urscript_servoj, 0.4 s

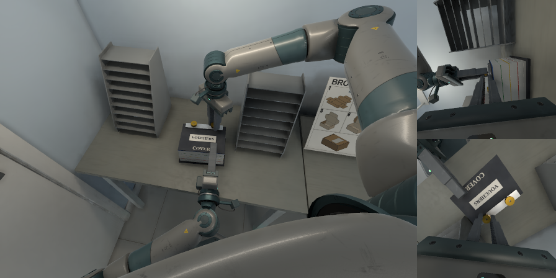R joints 87 39 -108 108 -99 72 143, 558 -192 119, 0 0 -100, 95 31 0, 22. L joints 10 9 -77 105 -73 -56 -9, 464 -157 110, 92 -40 1, 1 0 -100, 10. Torso joints 738. Base. Camera 122 -24 711, 53 -18 -83, -31 -95 0
servoj([1.5220, 0.6751, -1.8781, 1.8924, -1.7210, 1.2637, 2.5000]) # right
rq_move(211) # right
servoj([0.1824, 0.1631, -1.3520, 1.8348, -1.2729, -0.9737, -0.1612]) # left
rq_move(236) # left
set_torso([0.738])
set_base([0.000, 0.000, 0.0000])

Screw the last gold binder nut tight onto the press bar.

servoj([1.5244, 0.6731, -1.8758, 1.8903, -1.7154, 1.2657, 2.4982]) # right
rq_move(185) # right
servoj([0.1812, 0.1642, -1.3520, 1.8331, -1.2632, -0.9729, -0.1645]) # left
rq_move(233) # left
set_base([0.000, 0.000, -0.0001])
